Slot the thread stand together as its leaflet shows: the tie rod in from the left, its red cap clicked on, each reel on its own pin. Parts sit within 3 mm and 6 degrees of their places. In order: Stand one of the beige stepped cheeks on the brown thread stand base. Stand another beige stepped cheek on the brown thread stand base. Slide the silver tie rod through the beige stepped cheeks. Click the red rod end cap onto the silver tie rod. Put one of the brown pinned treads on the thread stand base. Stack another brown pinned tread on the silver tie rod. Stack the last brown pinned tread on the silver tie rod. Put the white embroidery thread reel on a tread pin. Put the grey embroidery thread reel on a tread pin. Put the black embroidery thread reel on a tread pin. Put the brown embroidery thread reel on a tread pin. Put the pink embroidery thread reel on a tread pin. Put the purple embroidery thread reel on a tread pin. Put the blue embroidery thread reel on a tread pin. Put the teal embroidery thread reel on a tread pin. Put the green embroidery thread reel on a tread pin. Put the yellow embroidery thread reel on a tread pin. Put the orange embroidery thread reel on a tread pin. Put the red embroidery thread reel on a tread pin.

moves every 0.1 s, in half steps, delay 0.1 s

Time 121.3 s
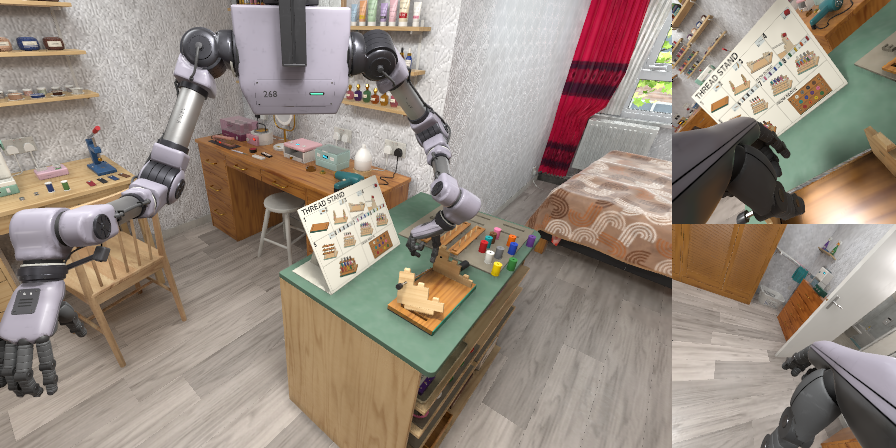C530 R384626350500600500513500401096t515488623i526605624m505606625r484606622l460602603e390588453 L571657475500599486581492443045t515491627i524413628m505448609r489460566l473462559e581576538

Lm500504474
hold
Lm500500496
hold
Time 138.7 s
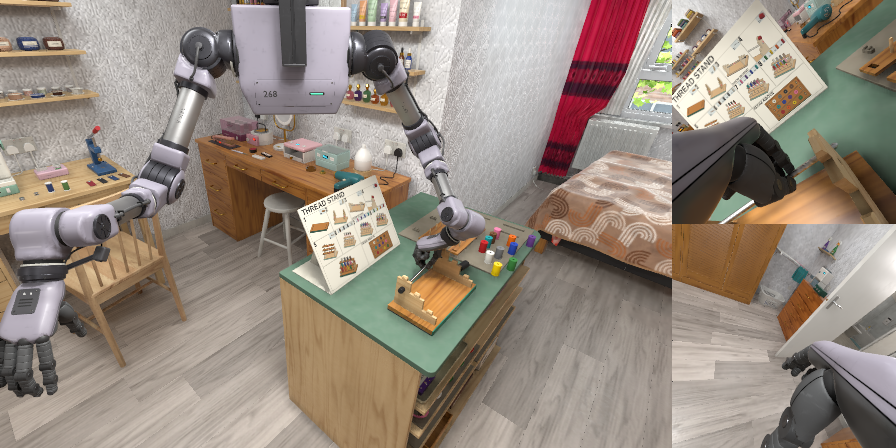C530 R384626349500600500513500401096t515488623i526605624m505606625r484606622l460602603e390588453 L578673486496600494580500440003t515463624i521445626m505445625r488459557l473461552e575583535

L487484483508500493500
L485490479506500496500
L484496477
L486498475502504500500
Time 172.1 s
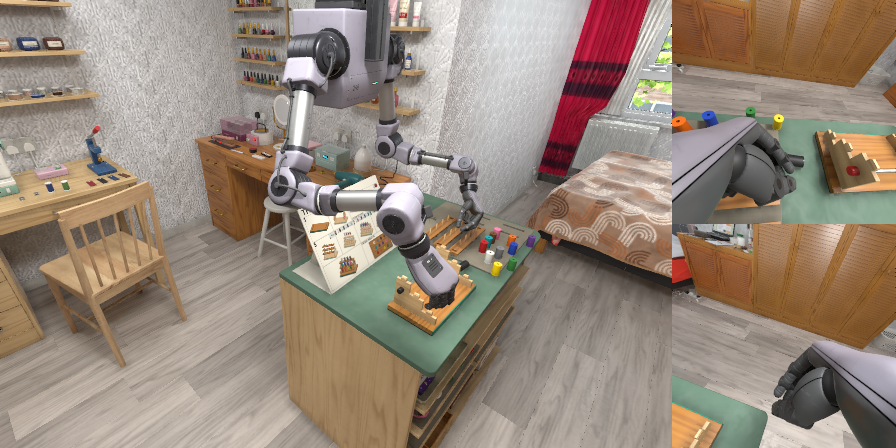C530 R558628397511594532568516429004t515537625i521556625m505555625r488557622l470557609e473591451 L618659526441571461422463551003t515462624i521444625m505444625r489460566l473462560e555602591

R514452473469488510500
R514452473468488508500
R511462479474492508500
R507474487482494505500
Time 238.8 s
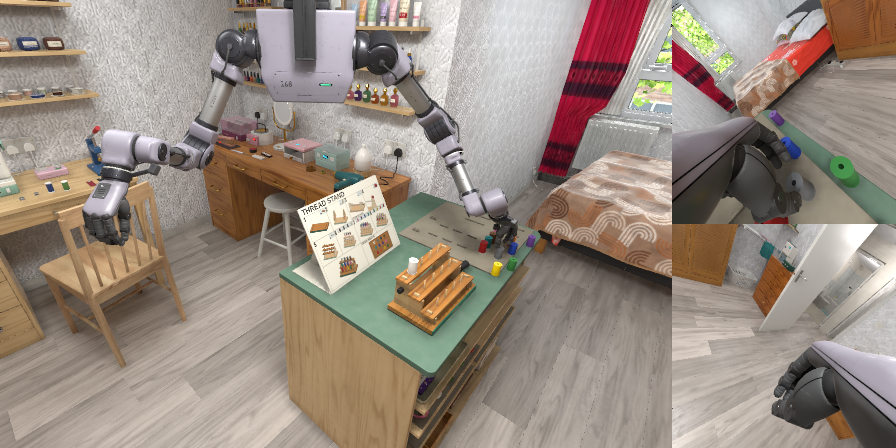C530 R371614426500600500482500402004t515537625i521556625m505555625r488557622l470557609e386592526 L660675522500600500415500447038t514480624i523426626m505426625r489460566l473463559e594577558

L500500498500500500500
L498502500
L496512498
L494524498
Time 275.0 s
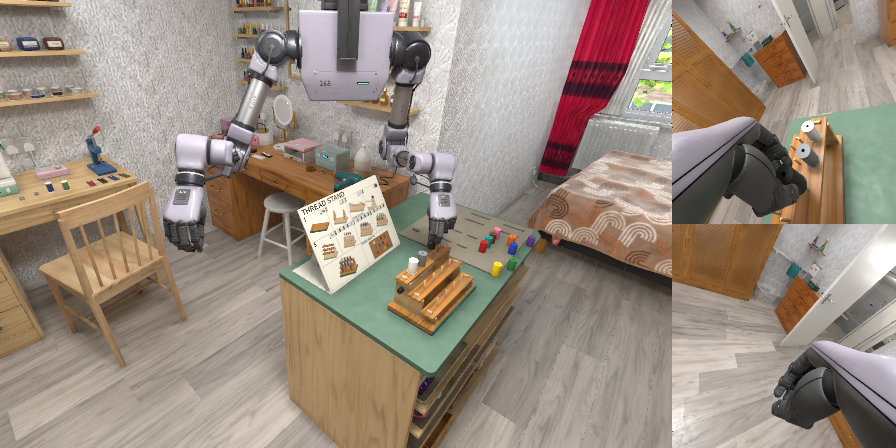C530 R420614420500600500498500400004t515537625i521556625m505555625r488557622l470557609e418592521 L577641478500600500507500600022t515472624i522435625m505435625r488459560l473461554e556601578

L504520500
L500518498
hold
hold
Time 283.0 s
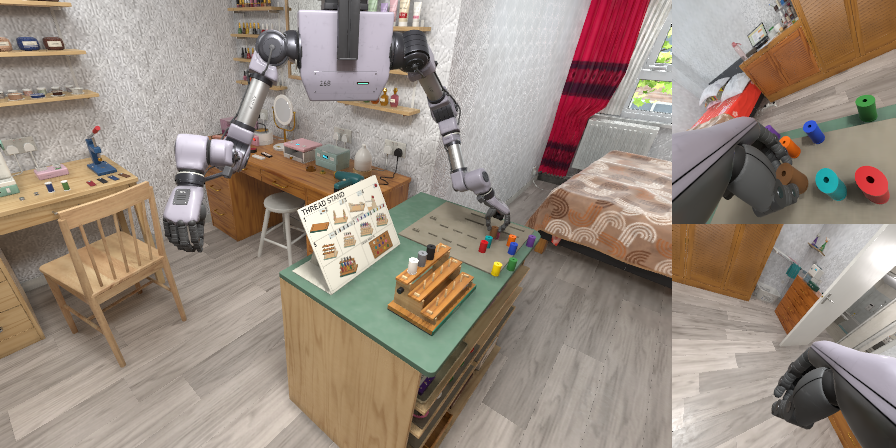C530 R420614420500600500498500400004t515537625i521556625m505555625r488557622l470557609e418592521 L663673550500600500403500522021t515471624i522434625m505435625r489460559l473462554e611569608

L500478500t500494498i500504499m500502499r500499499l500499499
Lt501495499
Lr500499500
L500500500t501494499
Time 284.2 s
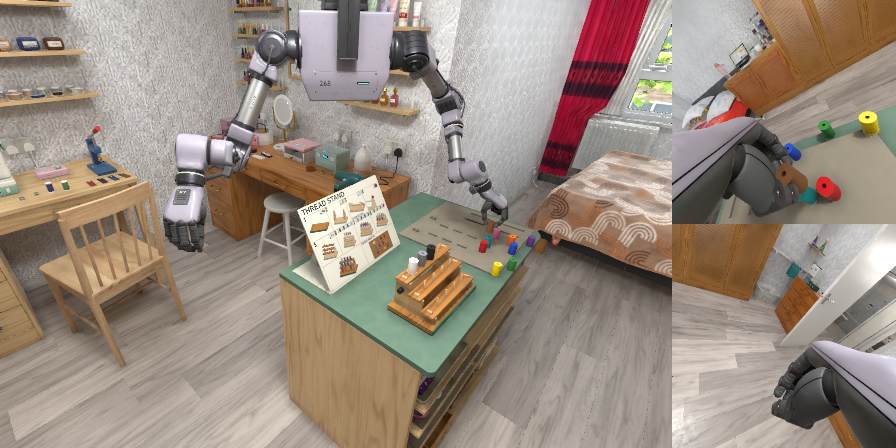C530 R420614420500600500498500400004t515537625i521556625m505555625r488557622l470557609e418592521 L650660535501600503409500541021t515472624i522435625m505436625r488458558l472461553e614565610

L422474435500528502500
L424476437500528502500t500496499
L422474435498528502500t500497499i500503499r500501501l500500501
L420472435498528502500l500501501
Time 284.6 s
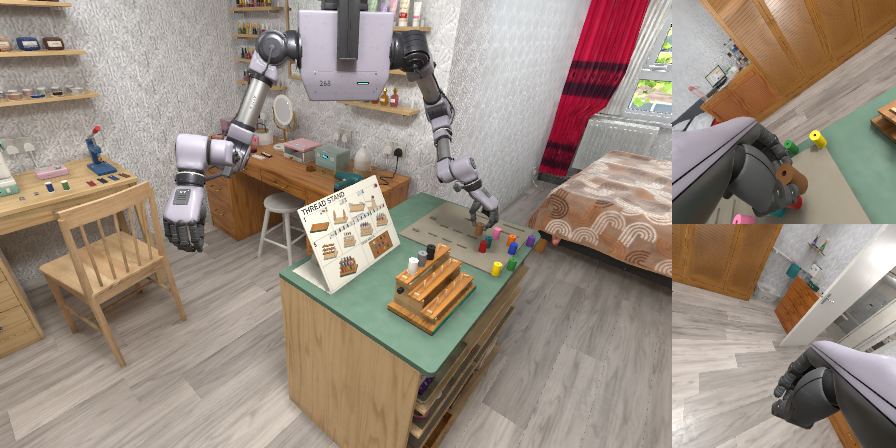C530 R420614420500600500498500400004t515537625i521556625m505555625r488557622l470557609e418592521 L633655521501600503420499560022t515472624i522434626m505435625r488458558l472461553e604574610

L420470437498528502500r500501502
L422470439498530502500
L420470439498530502500t501495499
L420470439498530502500i500503499r500499499
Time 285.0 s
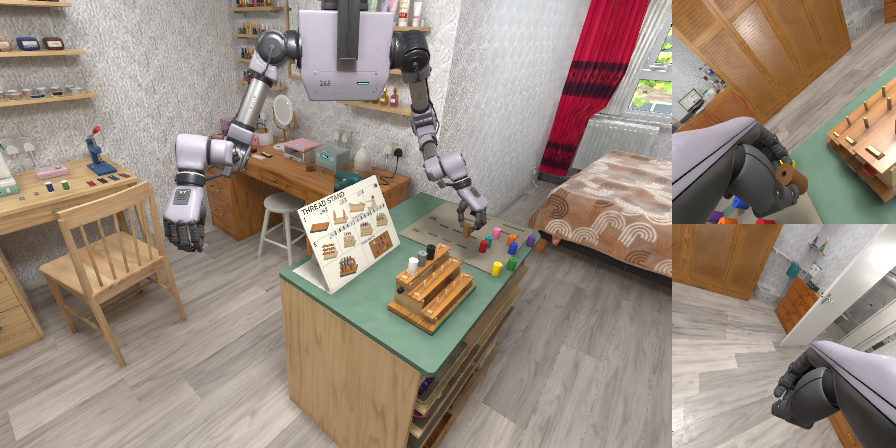C530 R420614420500600500498500400004t515537625i521556625m505555625r488557622l470557609e418592521 L615648508500600502434499575022t515472624i522435625m505435625r489459560l473461554e589586605

L420468439498530502500t501494499m500502499
L422466441498532500500
L424468445498534500500l500499499
L437474454500532500500
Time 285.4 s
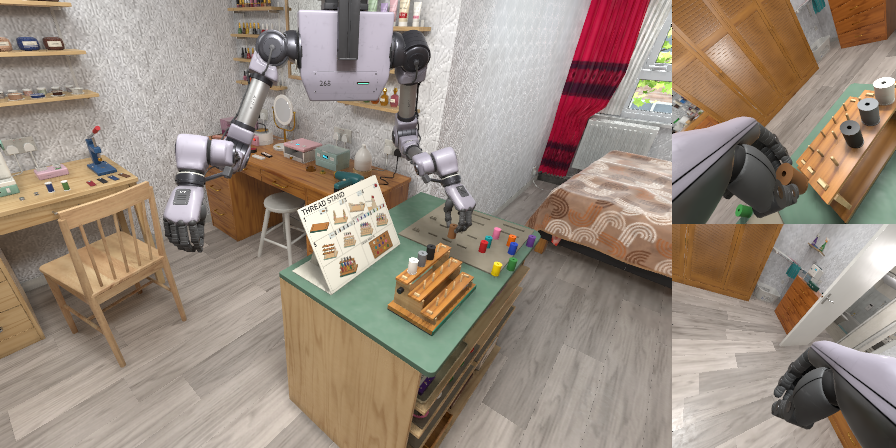C530 R420614420500600500498500400004t515537625i521556625m505555625r488557622l470557609e418592521 L597641494500600500453500588021t515472624i522434625m505436625r488458559l473461554e569596595

L454484465500528500500t501494499i500504499r500500499
L473506482500518500500t501495499
L490522495
L498520500
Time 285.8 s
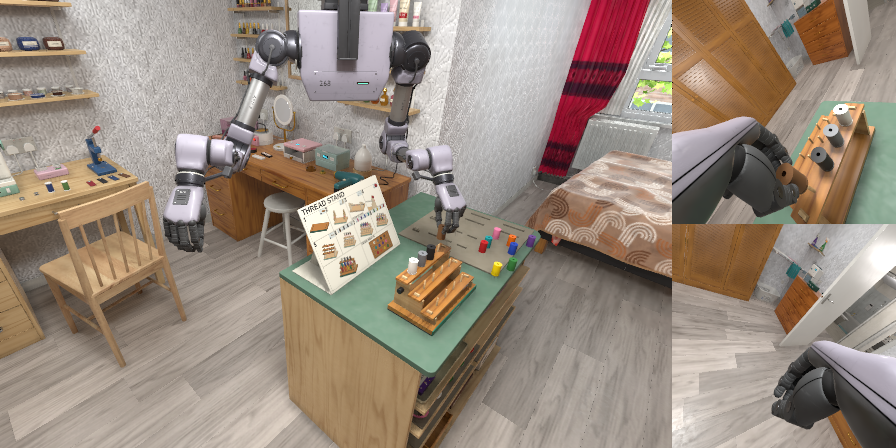C530 R420614420500600500498500400004t515537625i521556625m505555625r488557622l470557609e418592521 L587639487501600500471500596021t515472624i522435625m505436625r488458559l472461553e557599587

Lt500496499i500503499
Lr500500501
hold
L500502500t501495499
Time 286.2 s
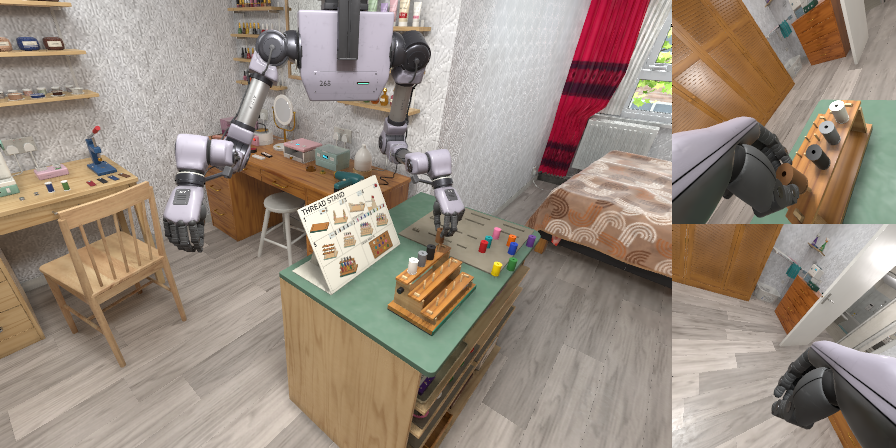C530 R420614420500600500498500400004t515537625i521556625m505555625r488557622l470557609e418592521 L586641487500600500472500596022t515472624i522435625m505436625r488458559l472461553e557599587

L500510500498500502500t501494499
L500518502r500500499
L502520502
L500516500i500504500
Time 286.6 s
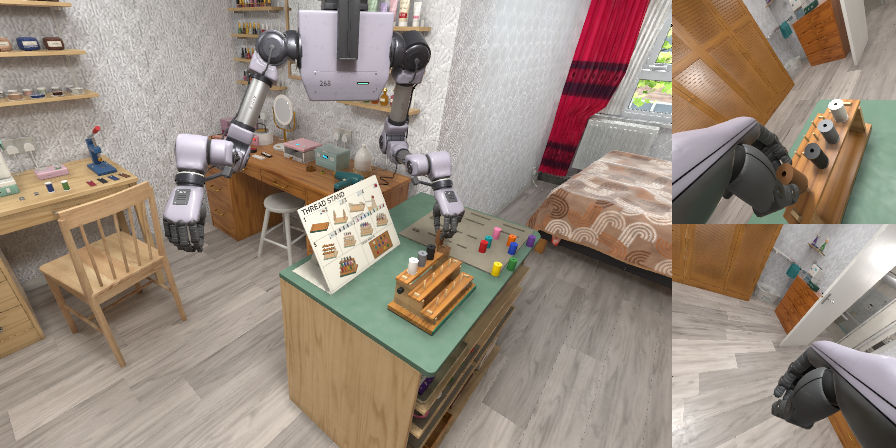C530 R420614420500600500498500400004t515537625i521556625m505555625r488557622l470557609e418592521 L586643487499600500472500596021t515472624i522434625m505436625r488458559l472461553e558599588

hold
L500502500
Lt500496499i500503499
Lt500497499i500502499m500501500r500500501l500501501
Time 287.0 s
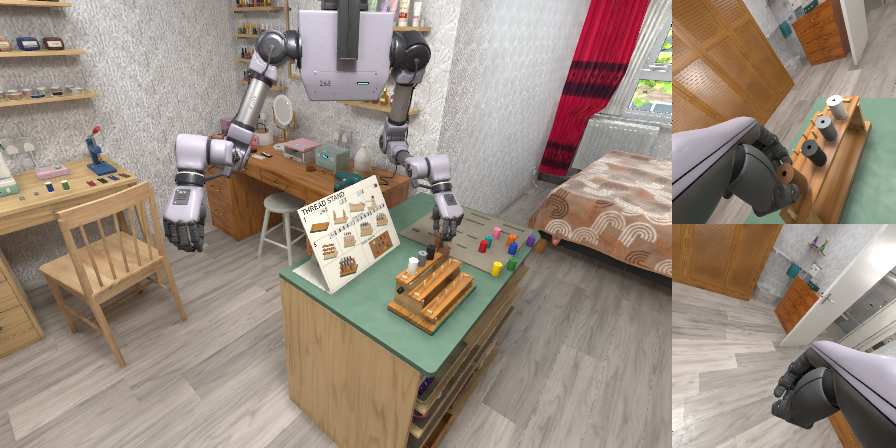C530 R420614420500600500498500400004t515537625i521556625m505555625r488557622l470557609e418592521 L586645487499600499472500596021t515472624i522435626m505436625r488458558l472461553e558599588

L500502500
L500512500r500501502l500501501
L500520500l500500501
L500524500t501496499i500503499
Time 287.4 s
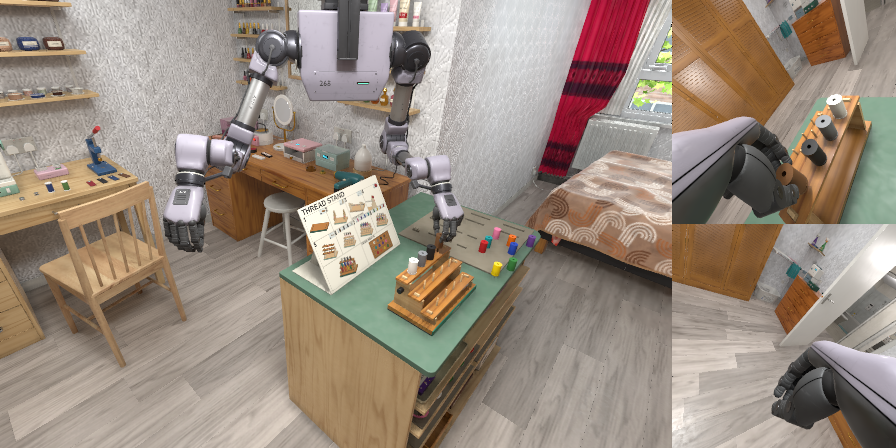C530 R420614420500600500498500400004t515537625i521556625m505555625r488557622l470557609e418592521 L586646487499600499472500596022t515472624i522434625m505435625r488459559l473462554e558599588

L500522500t501495499m500502499
L500514500r500499499l500500499
Lt500496499
Lt500499500i500501500m500501500r500500499l500500499
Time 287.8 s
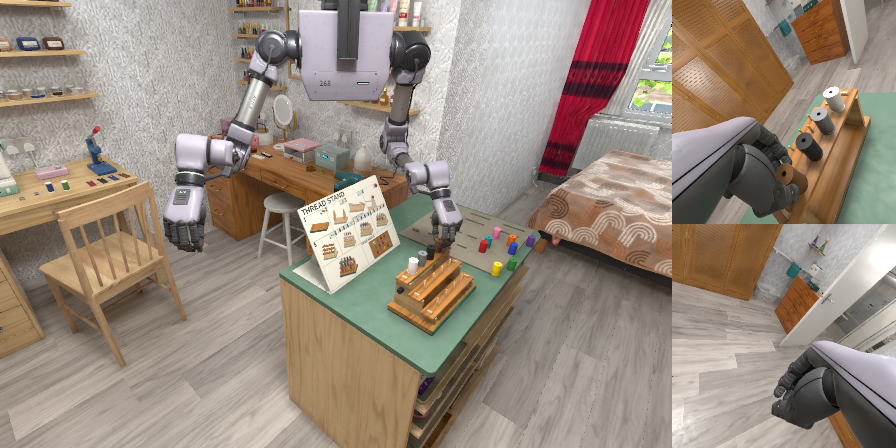C530 R420614420500600500498500400004t515537625i521556625m505555625r488557622l470557609e418592521 L586651487499600499472500596022t515472624i522435625m505436625r488459560l473461555e558599588

Lt500501500i500499500m500499500r500501501l500500501
hold
Lt500501500i500499500m500498500
Lt500501500i500499500m500498500
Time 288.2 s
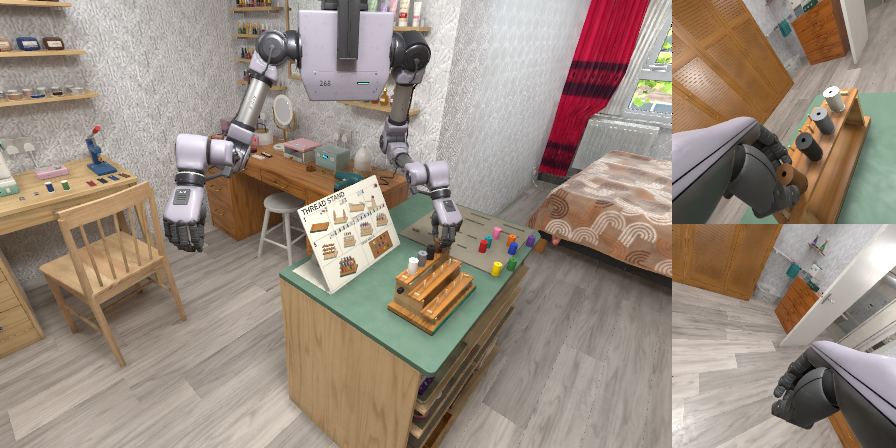C530 R420614420500600500498500400004t515537625i521556625m505555625r488557622l470557609e418592521 L587651487499600499472500596024t515473624i522433625m505435625r489459560l473461555e558599588

Lt500503500i500497500m500496500
Lt500503500i500496500m500496500r500500501l500500501
Lt500503500r500500503l500501502
Lr500501504l500501503
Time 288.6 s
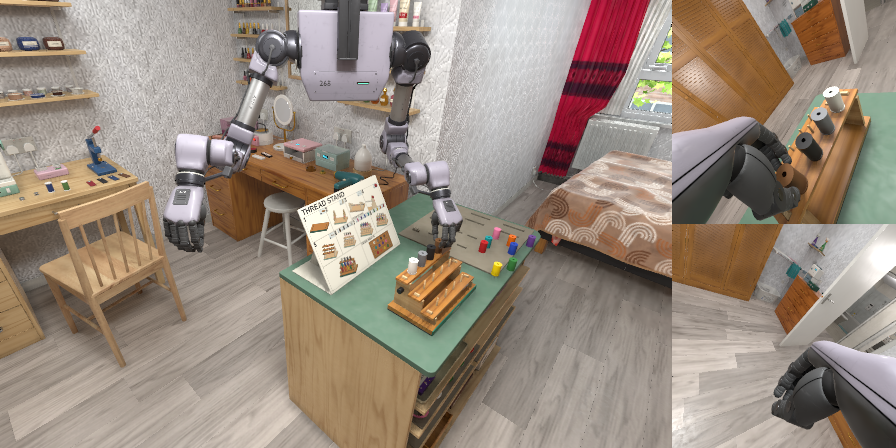C530 R420614420500600500498500400004t515537625i521556625m505555625r488557622l470557609e418592521 L586651487499600499472500596030t515476624i522431625m505431625r489459561l473461555e558599588

Ll500501503
Lm500499500r500500502
hold
Lr500500501l500500501
Lr500500501
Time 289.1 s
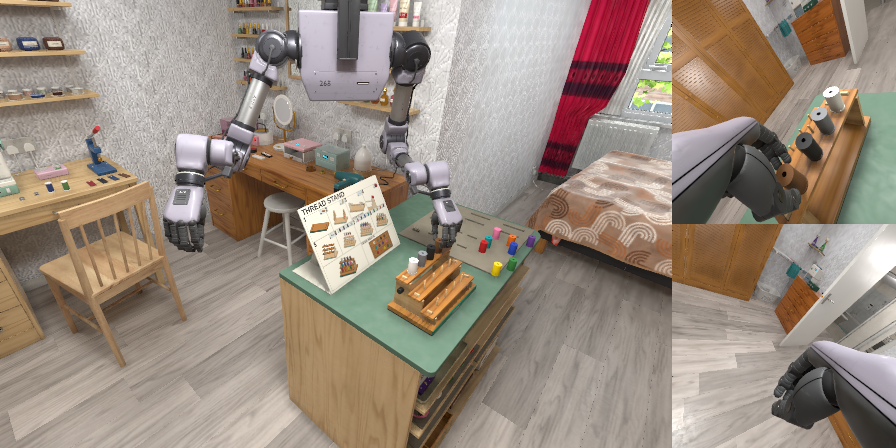C530 R420614420500600500498500400004t515537625i521556625m505555625r488557622l470557609e418592521 L586651487499600499472500596033t515477624i523429625m505429625r489460565l473463559e558599588

L500498500
L502480500
L506462504500498500500
L527466510498486500500
L550484523498474500500
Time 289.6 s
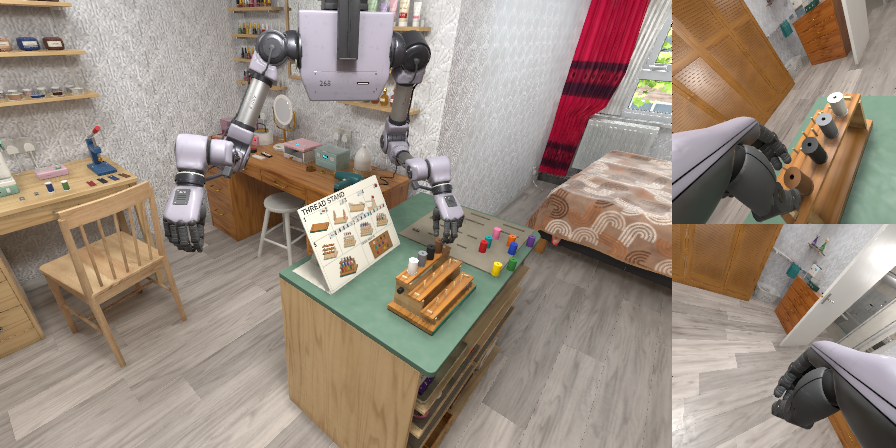C530 R420614420500600500498500400004t515537625i521556625m505555625r488557622l470557609e418592521 L588646487499600499470501595033t515477624i523429625m505429625r489460566l473463560e559599588

L571506541500470500500
L582520557502468500500
L586528564502468498500
L585532567502470498500t500501500i500499500
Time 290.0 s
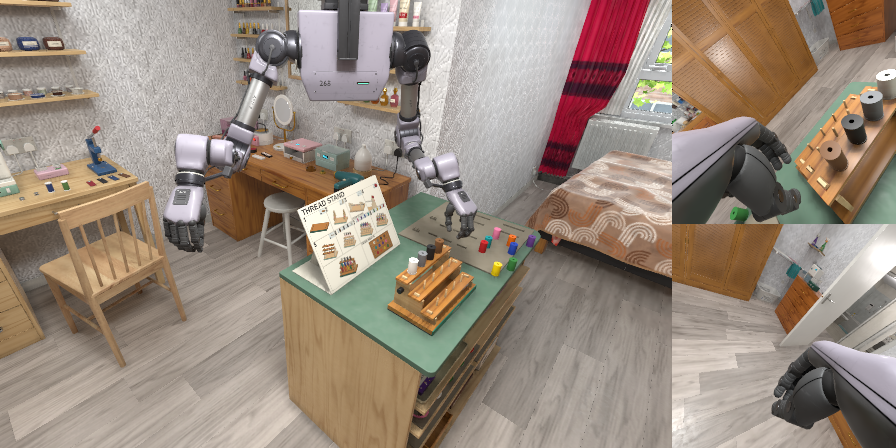C530 R420614420500600500498500400004t515537625i521556625m505555625r488557622l470557609e418592521 L604647497499600499449500586033t515477624i523429625m505429625r489460566l473463560e574594597

L581534567504474498500
L583534571504474498500t500503500i500498500m500498500
L581532569502474498500i500498500
L579532569502474498500
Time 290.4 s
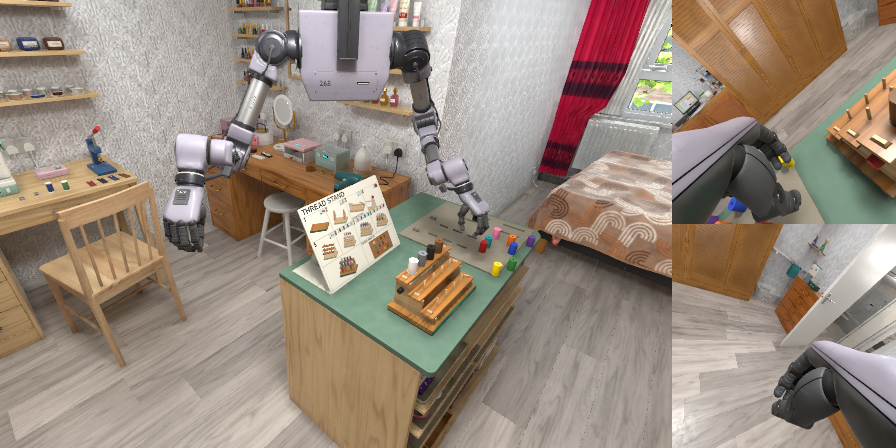C530 R420614420500600500498500400004t515537625i521556625m505555625r488557622l470557609e418592521 L622655512500600501433499574036t515479624i523427625m505428625r489460566l473463560e592584606

L581530571502474500500
L579528571502474500500
L581528573502474498500
L579526573502474498500
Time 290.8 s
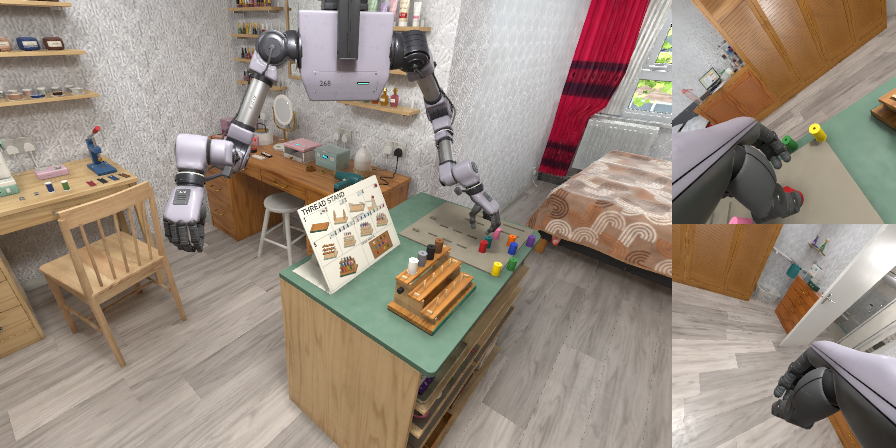C530 R420614420500600500498500400004t515537625i521556625m505555625r488557622l470557609e418592521 L640661527500600503419498559038t515480624i523426625m505427625r489460566l473463560e606572610

L579522573502474500500
L579520575500474500500
L577518577498474498500
L577518577498472498500
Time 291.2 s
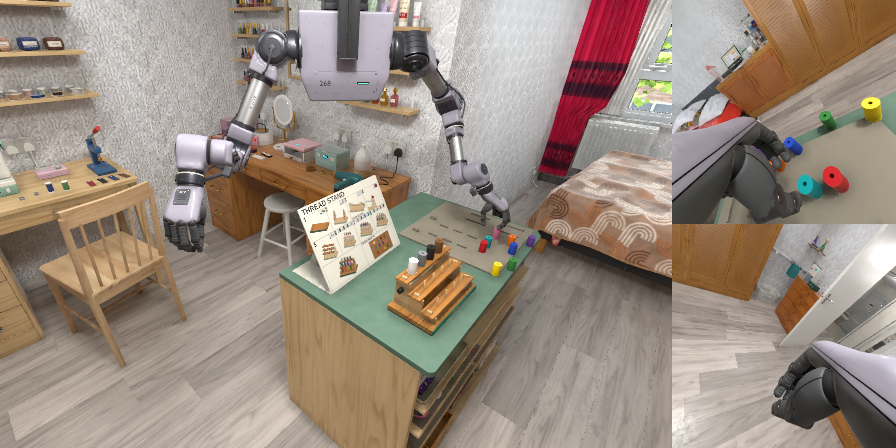C530 R420614420500600500498500400004t515537625i521556625m505555625r488557622l470557609e418592521 L657666544500600503409498542038t515480624i523426625m505427625r489460566l473463560e614564610

L567516568496472498500
L554518557496474498500
L530530534498484500500
L511538511498492500500
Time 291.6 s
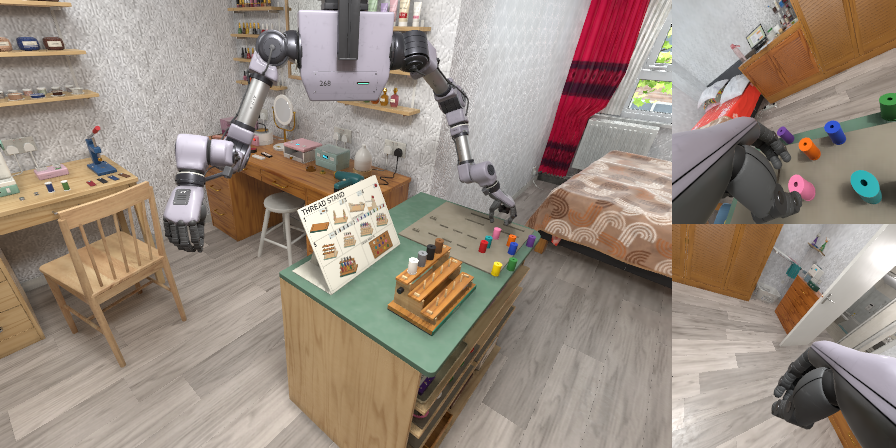C530 R420614420500600500498500400004t515537625i521556625m505555625r488557622l470557609e418592521 L671670557500600500403500524038t515480624i523426625m505427625r489460566l473463560e617562610

L500526500
hold
hold
hold
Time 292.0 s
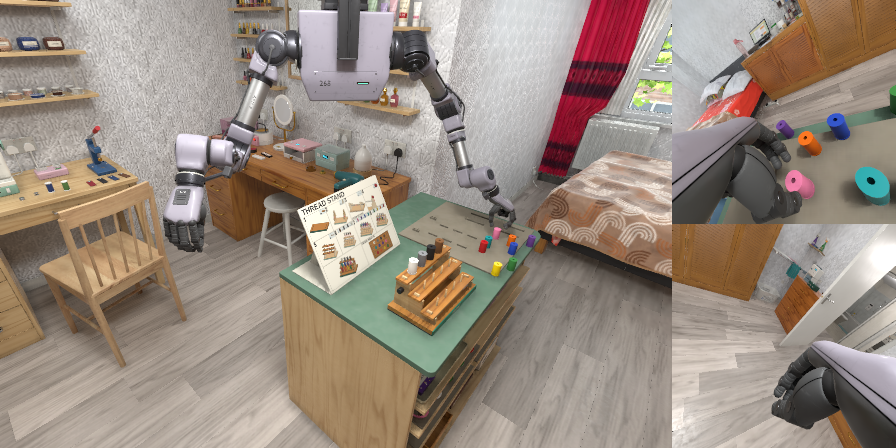C530 R420614420500600500498500400004t515537625i521556625m505555625r488557622l470557609e418592521 L671675558500600500402500522038t515480624i523426625m505427625r489460566l473463560e613568608

L498512500
L498526500
L498530500
L500524500
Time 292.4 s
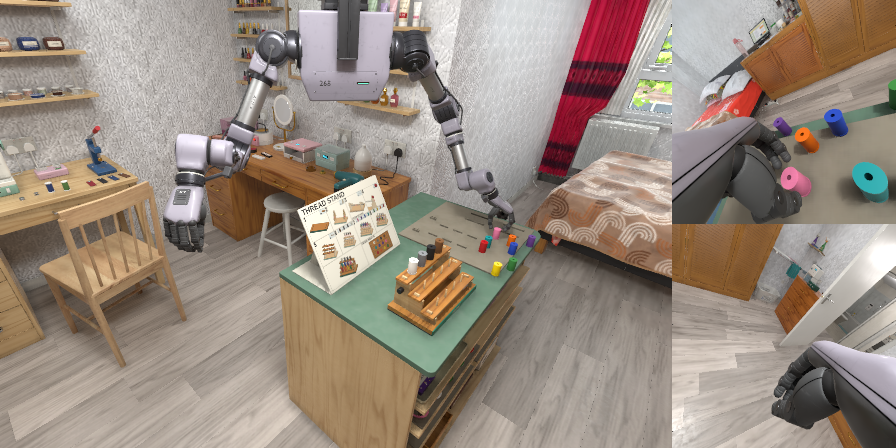C530 R420614420500600500498500400004t515537625i521556625m505555625r488557622l470557609e418592521 L671678558500600500402500522038t515480624i523426625m505427625r489460566l473463560e611571607

L500512500
hold
L500500500
hold
Lt500497500i500503500m500503500
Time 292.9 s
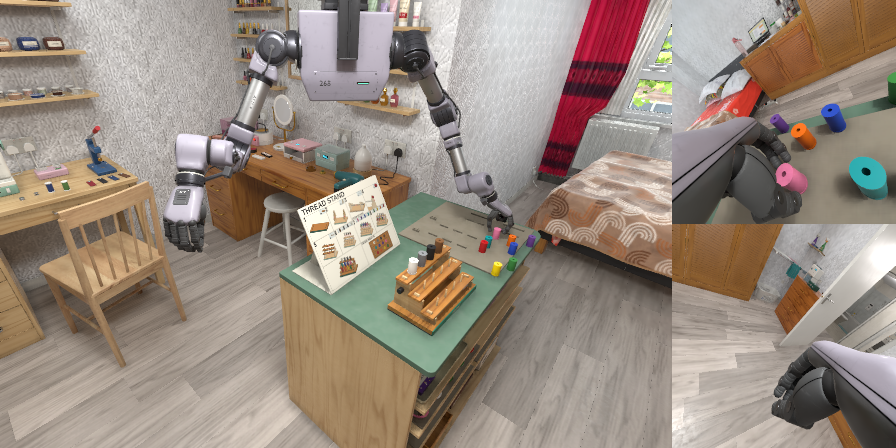C530 R420614420500600500498500400004t515537625i521556625m505555625r488557622l470557609e418592521 L671681558500600500402500522038t515480624i523426625m505427625r489460566l473463560e609574605

Lt500495500i500505500m500504500
Lm500504500
Lt500496500i500505500m500504500
Lt500497500i500504500m500504500
Lt500497500
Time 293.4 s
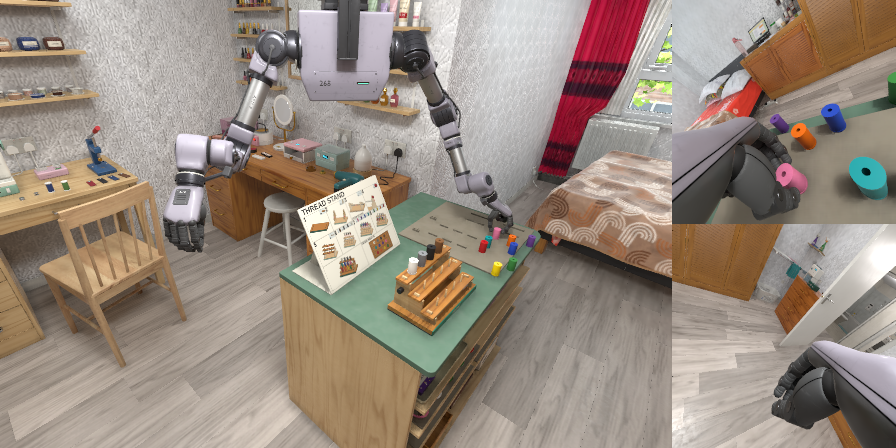C530 R420614420500600500498500400004t515537625i521556625m505555625r488557622l470557609e418592521 L671681558500600500402500522028t515475624i522432625m505432625r489460566l473463560e609574605

Lm500501500
Lt501494498i500503499m500502499r500500498l500500498
Lt501490498i500505499m500504499r500500497
Li500505499r500500497l500500497
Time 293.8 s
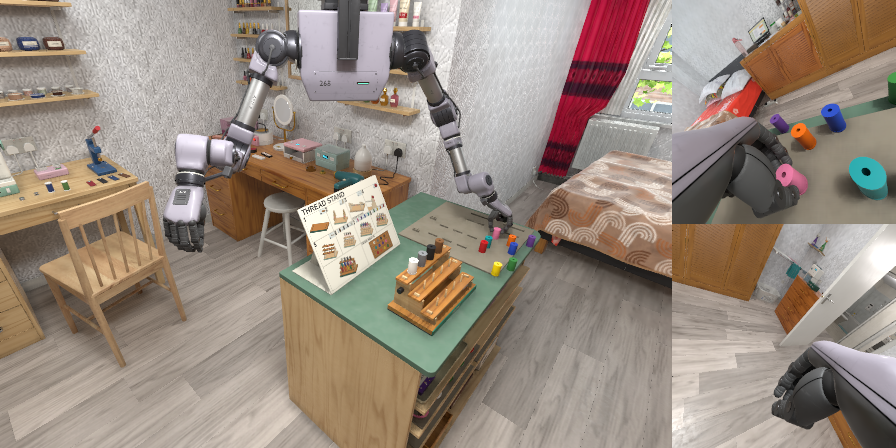C530 R420614420500600500498500400004t515537625i521556625m505555625r488557622l470557609e418592521 L671681558500600500402500522023t515472624i522434625m505434625r489460566l473463559e609574605

L500494500i500506499m500505499r500500497
L500484500t500491498r500500497l500500498
L502468502r500500497l500500498
L502452502t501493498i500505499m500504499r500500497l500500498
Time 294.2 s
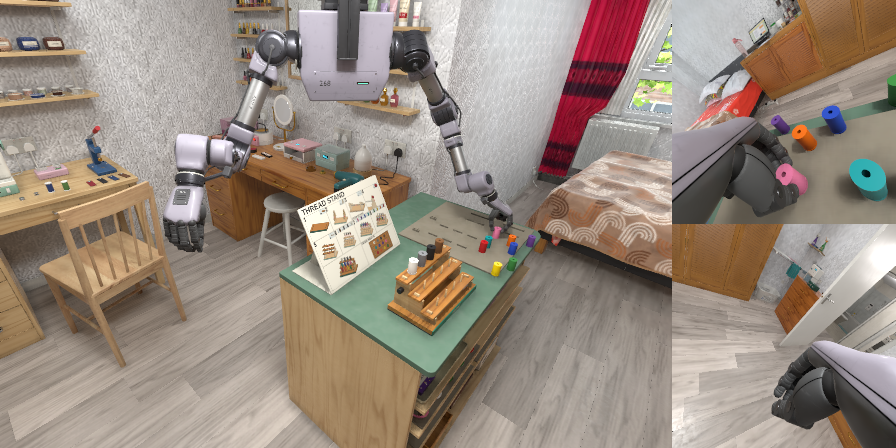C530 R420614420500600500498500400004t515537625i521556625m505555625r488557622l470557609e418592521 L671679558500600500402500522021t515471624i522435625m505435625r489460561l473463556e610572606

L502448500t501494499i500504499m500503499r500499497l500499498
L500454500t501496499i500503499m500502499l500499498
L498470500t500497499r500499500l500499499
Li500502500m500501500l500499500
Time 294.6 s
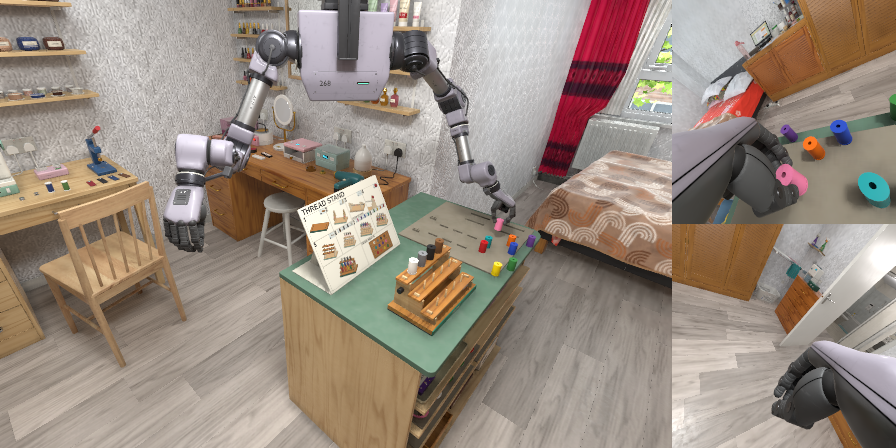C530 R420614420500600500498500400004t515537625i521556625m505555625r488557622l470557609e418592521 L671669558500600500402500522021t515472624i522436625m505435625r488459558l473462553e618561610

L500498498r500500502l500500501
Lt501494499i500503499m500502499l500500501
Lm500503499
L493498490502504500500
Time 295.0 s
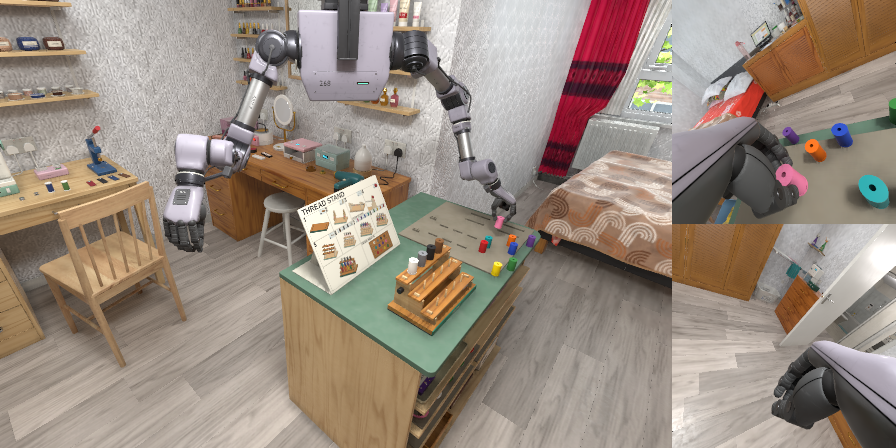C530 R420614420500600500498500400004t515537625i521556625m505555625r488557622l470557609e418592521 L671667558500600500402500522022t515472624i522436626m505435625r488459559l473461554e619559610

L480494473502512500500r500500499
L463492450502522502500l500500499
L447488431504530504500
L438486418504534504500
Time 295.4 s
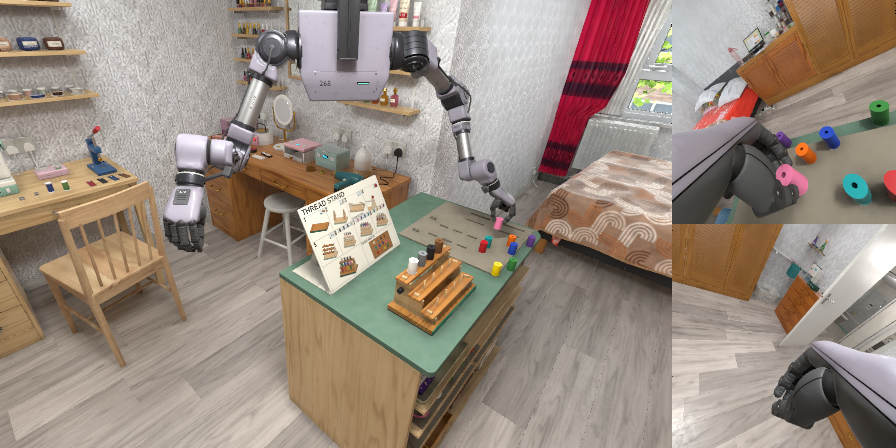C530 R420614420500600500498500400004t515537625i521556625m505555625r488557622l470557609e418592521 L667666552500600501405499530021t515472624i522436625m505435625r488459559l473461554e619559610

L436486418502536504500
L435484422502536502500
L433484422502538502500
L433484424500536502500
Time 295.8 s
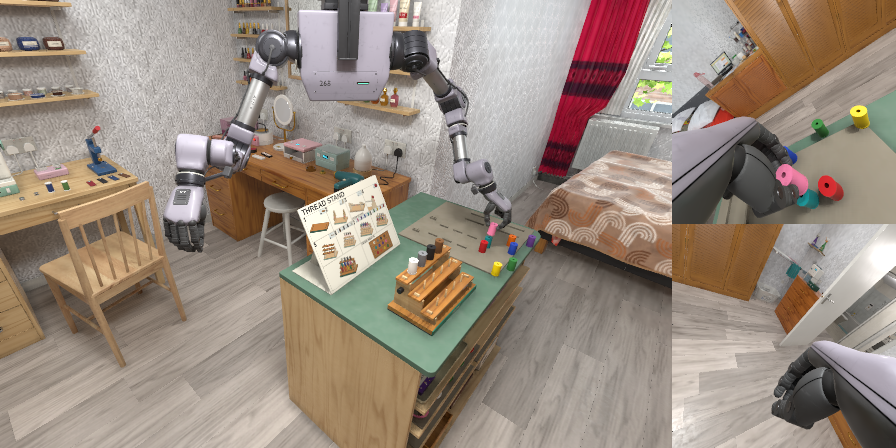C530 R420614420500600500498500400004t515537625i521556625m505555625r488557622l470557609e418592521 L653663535499600504416496555021t515472624i522436625m505435625r488459559l473461553e616564609

L433484426500536502500
L431482428500538502500
L433482430500538502500
L433480430498538502500
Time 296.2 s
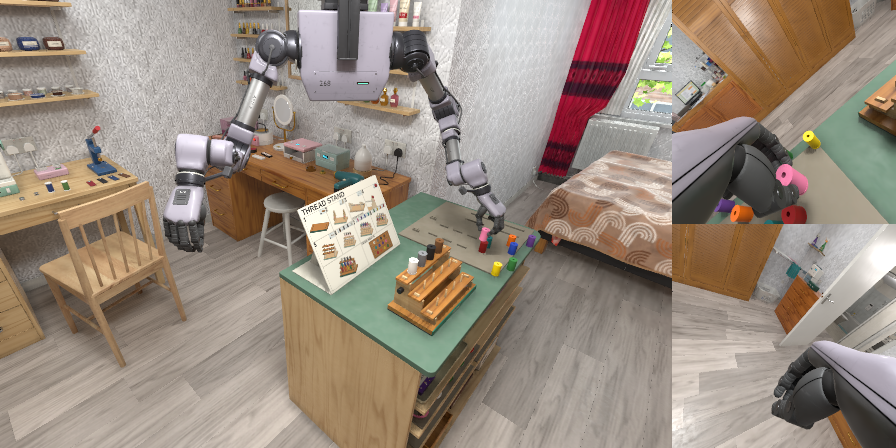C530 R420614420500600500498500400004t515537625i521556625m505555625r488557622l470557609e418592521 L638659519499600505434495575021t515472624i522436625m505435625r488459559l473461553e611572606

L431480432498536502500
L434480436498536502500
L436482438498536502500
L438480438498538500500
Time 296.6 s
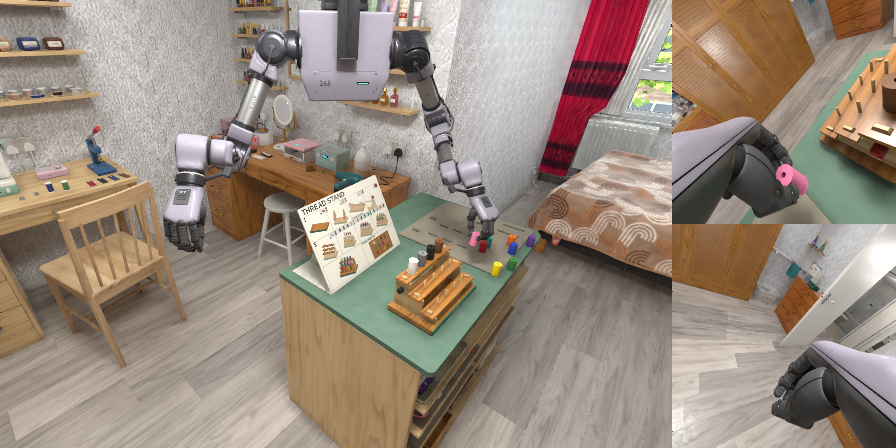C530 R420614420500600500498500400004t515537625i521556625m505555625r488557622l470557609e418592521 L623655504499600505458495590021t515472624i522436625m505435625r488459559l473461553e603581601

L438480440496538500500
L440480444496536502500
L440480446498536502500
L445482450498536500500
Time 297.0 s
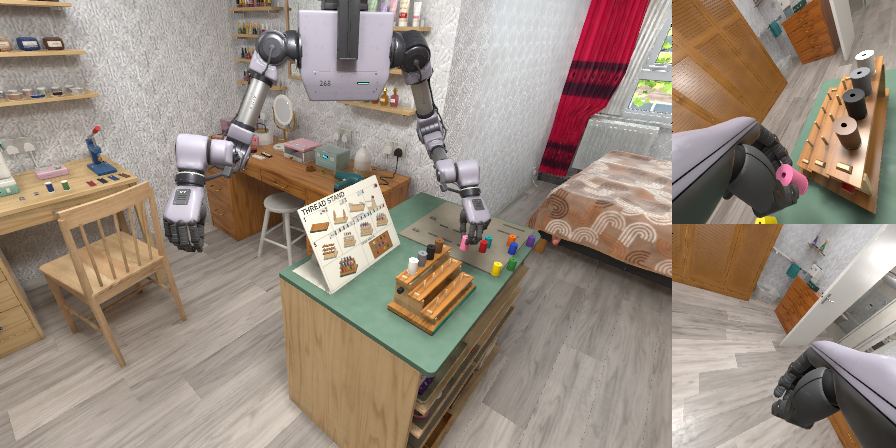C530 R420614420500600500498500400004t515537625i521556625m505555625r488557622l470557609e418592521 L609651491500600502484498599021t515472624i522436625m505435625r488459559l473461553e594590593

L449482453496538500500
L459484463498536500500
L468488470498532500500
L477500480498524502500
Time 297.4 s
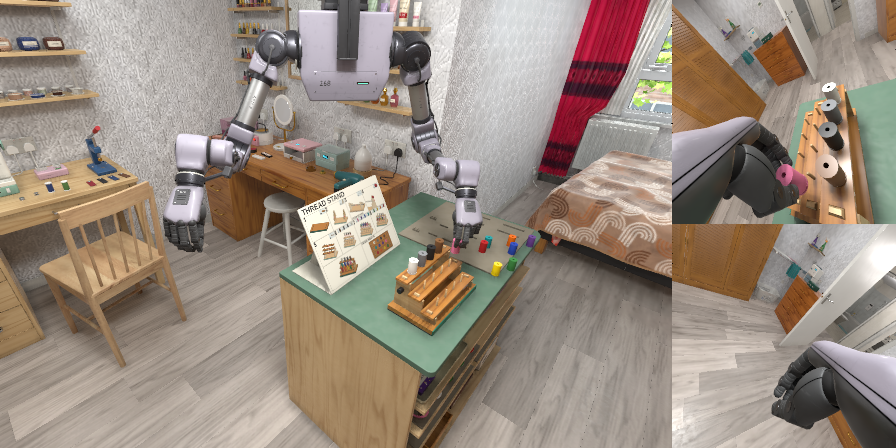C530 R420614420500600500498500400004t515537625i521556625m505555625r488557622l470557609e418592521 L598647481501600501512499599021t515472624i522436625m505435625r488459559l473461553e589595584

L489520491500512502500
L498524498500504500500
hold
L500502500
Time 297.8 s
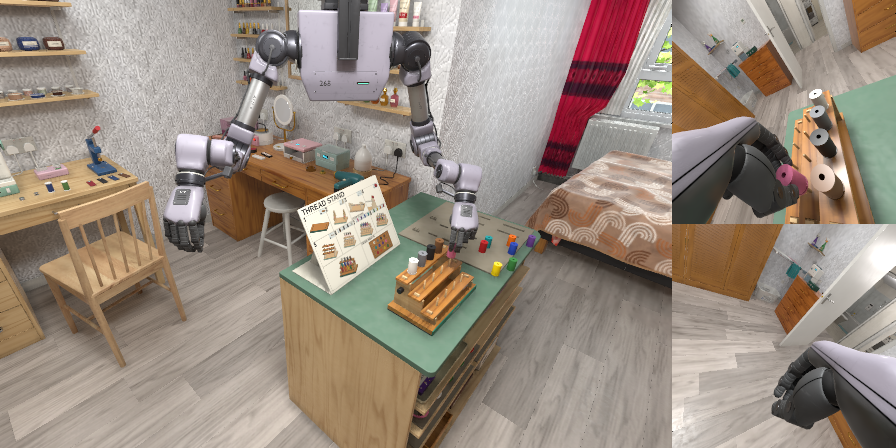C530 R420614420500600500498500400004t515537625i521556625m505555625r488557622l470557609e418592521 L595650478500600500524500597021t515472624i522436625m505435625r488459559l473461553e587597580

hold
hold
L500510500498500500500
L500518502
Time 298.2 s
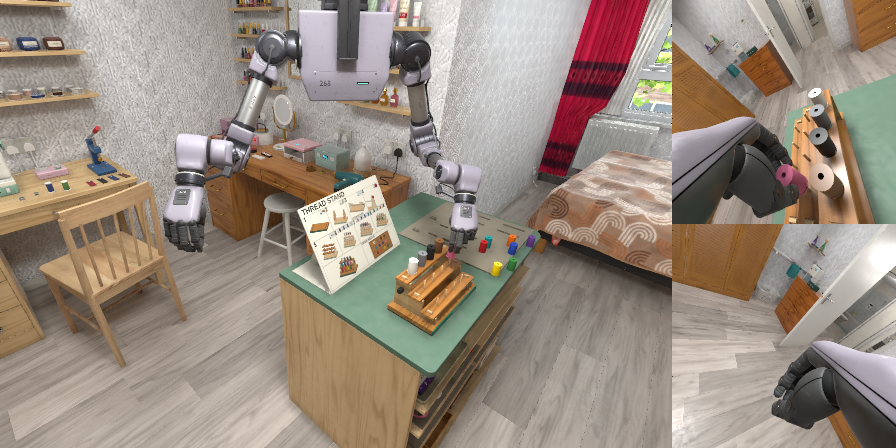C530 R420614420500600500498500400004t515537625i521556625m505555625r488557622l470557609e418592521 L595650478500600500524500597021t515472624i522436625m505435625r488459559l473461553e587597580

L500520502498500500500
L500518500
L500510500
hold
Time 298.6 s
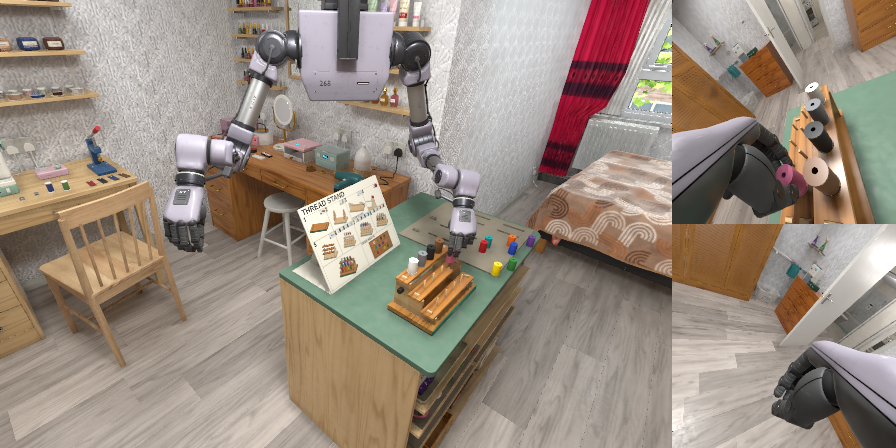C530 R420614420500600500498500400004t515537625i521556625m505555625r488557622l470557609e418592521 L595654478500600498524501597021t515472624i522436625m505435625r488459559l473461553e585598580

hold
hold
L500510500
L500522500
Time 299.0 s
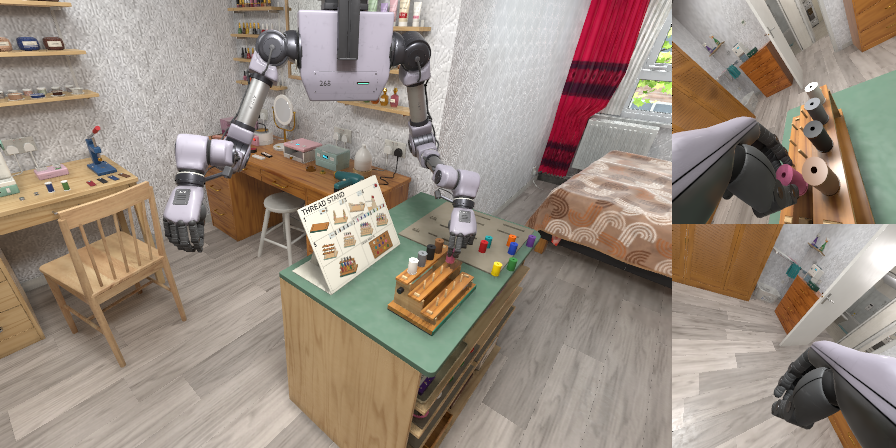C530 R420614420500600500498500400004t515537625i521556625m505555625r488557622l470557609e418592521 L595655478500600498524501597021t515472624i522436625m505435625r488459559l473461553e585598581

L498526500
L500522500
L500512500
Lt500496499i500502500
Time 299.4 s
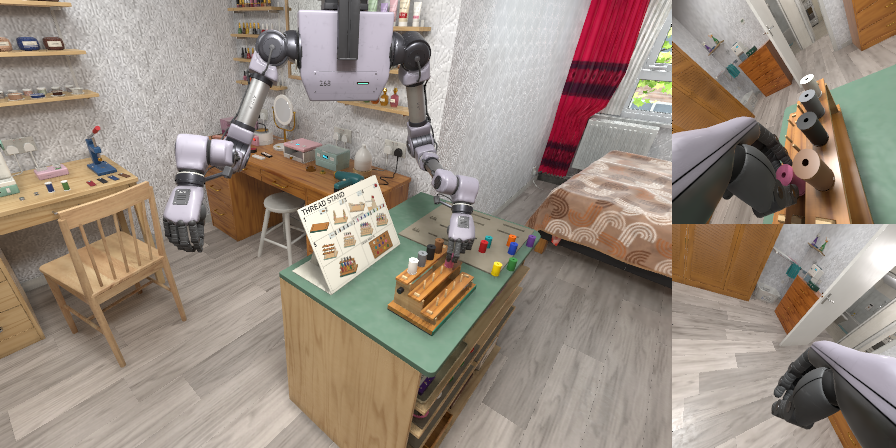C530 R420614420500600500498500400004t515537625i521556625m505555625r488557622l470557609e418592521 L595660478500600499524501597021t515472624i522436625m505435625r488459559l473461553e584598580

Lt500499500i500501500m500501500
L500500500t500501500i500499500m500499500
hold
Lt500501500i500499500m500499500
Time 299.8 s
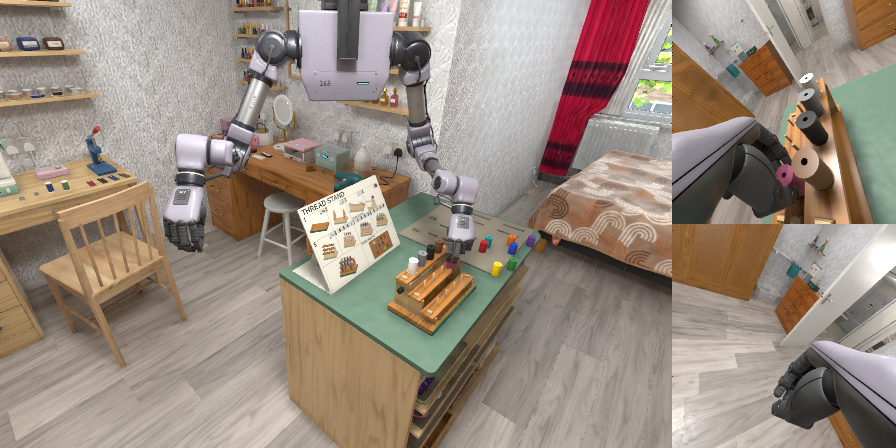C530 R420614420500600500498500400004t515537625i521556625m505555625r488557622l470557609e418592521 L595660478500600498524501597024t515473624i522435625m505434625r488459559l473461553e583598579

Lt500501500i500499500m500499500
Lt500503500i500497500m500497500
Lt500504500i500496500m500496500
Lt500503500i500496500m500496500r500501503l500501502
Lr500501505l500501504
Lr500501505l500501505
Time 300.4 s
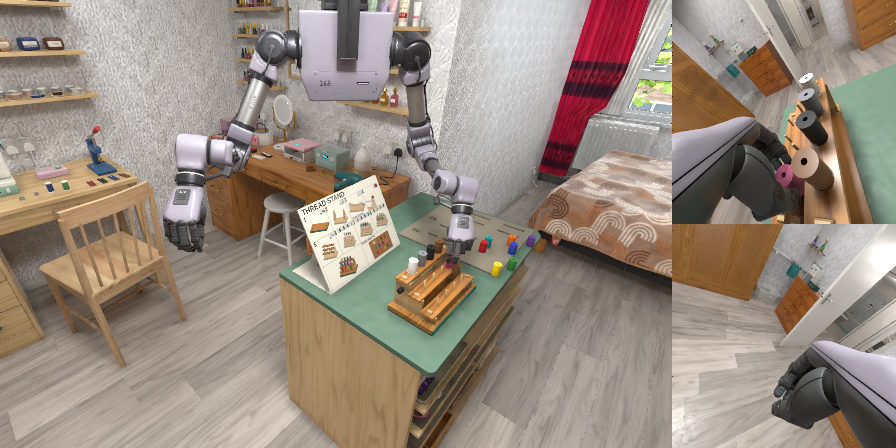C530 R420614420500600500498500400004t515537625i521556625m505555625r488557622l470557609e418592521 L595660478500600498524501597032t515477624i523430625m505430625r488459559l473462553e583598579

Li500499500r500500504l500500504
hold
hold
L500480500r500500501
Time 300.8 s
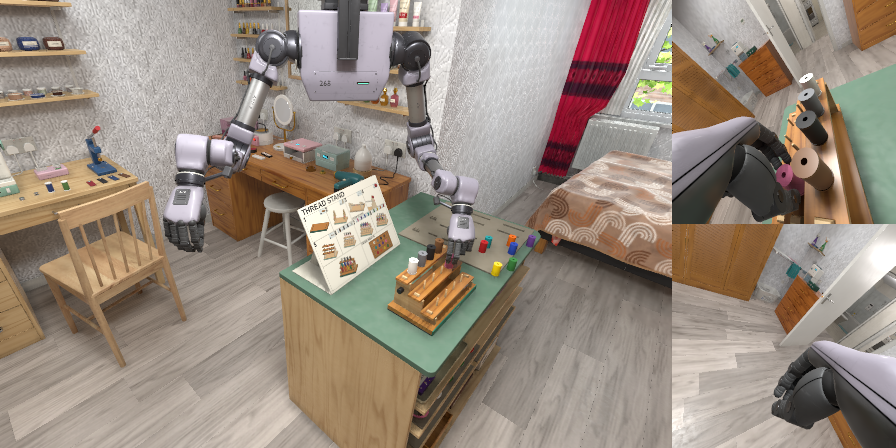C530 R420614420500600500498500400004t515537625i521556625m505555625r488557622l470557609e418592521 L595660478500600498524501597033t515477624i523429625m505429625r489460565l473462559e583598579

L504462500500498500500
L516460503500488500500
L531470508502478502500
L545482515502470504500
